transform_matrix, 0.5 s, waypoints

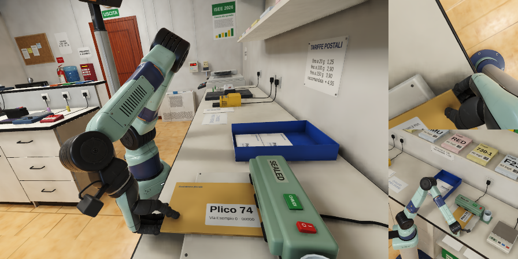R 457 -95 35, 36 81 -46, -18 -42 -89, 1, tips 17 37 123, 25 53 124, 6 53 125, -12 55 121, -28 50 109. Camera 758 -218 372, -76 53 -36, 60 79 -10
matrix: 0.916 -0.185 0.357 0.457 -0.402 -0.419 0.814 -0.095 -0.001 -0.889 -0.458 0.035; gripper: 0.001; thumb: 0.017 0.037 0.123; index: 0.025 0.053 0.124; middle: 0.006 0.053 0.125; ring: -0.012 0.055 0.121; little: -0.028 0.050 0.109

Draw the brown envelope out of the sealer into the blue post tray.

matrix: 0.916 -0.189 0.355 0.433 -0.402 -0.427 0.810 -0.118 -0.001 -0.884 -0.467 0.035; gripper: 0.000; thumb: 0.020 0.070 0.106; index: 0.019 0.035 0.115; middle: 0.005 0.042 0.119; ring: -0.012 0.052 0.120; little: -0.024 0.049 0.108
